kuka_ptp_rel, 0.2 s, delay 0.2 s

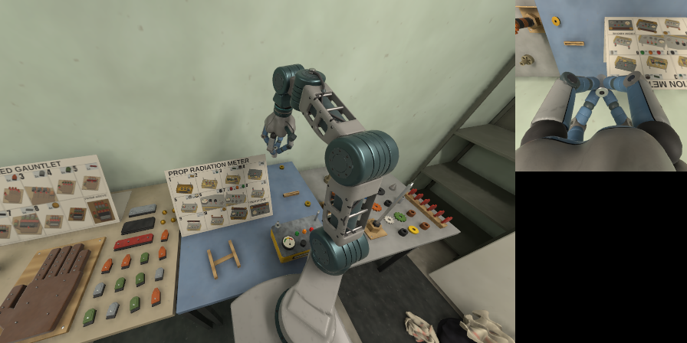R joints 48 -55 5 77 -9 88 -31, 546 -68 332, 16 2 -99, 68 72 13, 15, tips 0 -17 157, 18 0 157, 0 17 157, -16 0 157. Torso joints 591. Base. Camera 20 142 724, 71 -19 -68, -25 -97 0

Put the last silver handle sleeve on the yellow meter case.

PTP_REL {A1 8.30, A2 -4.85, A3 -3.43, A4 7.35, A5 -2.04, A6 -3.33, A7 -1.59}
GRIP(0.3)
SET_middle({middle_x 1.0, middle_y 0.0, middle_z 0.0})
